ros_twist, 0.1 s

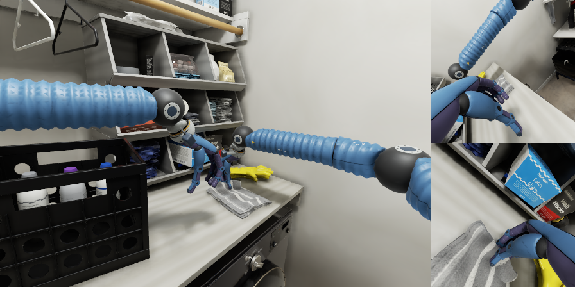R 901 119 29, -15 -10 -98, 82 55 -18, 6, tips 15 27 145, 23 46 143, 6 50 143, -11 43 138. L 581 211 173, 0 0 -100, -64 77 0, 58, tips 15 -5 144, 23 -78 142, 6 -78 142, -10 -79 138. Camera 26 175 432, 97 1 -24, 2 -100 5

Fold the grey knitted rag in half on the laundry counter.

right_twist: {linear: {x: 0.002, y: -0.003, z: -0.008}, angular: {x: 0.00, y: 0.00, z: 0.00}}
right_gripper: {position: 0.000}
right_thumb: {thumb_x: 0.000, thumb_y: 0.000, thumb_z: 0.000}
right_index: {index_x: 0.000, index_y: 0.000, index_z: 0.000}
right_middle: {middle_x: 0.000, middle_y: 0.000, middle_z: 0.000}
right_ring: {ring_x: 0.000, ring_y: 0.000, ring_z: 0.000}
left_twist: {linear: {x: 0.000, y: 0.000, z: 0.000}, angular: {x: 0.00, y: 0.00, z: 0.00}}
left_gripper: {position: 0.058}
left_thumb: {thumb_x: 0.000, thumb_y: 0.000, thumb_z: 0.000}
left_index: {index_x: 0.000, index_y: 0.000, index_z: 0.000}
left_middle: {middle_x: 0.000, middle_y: 0.000, middle_z: 0.000}
left_ring: {ring_x: 0.000, ring_y: 0.000, ring_z: 0.000}
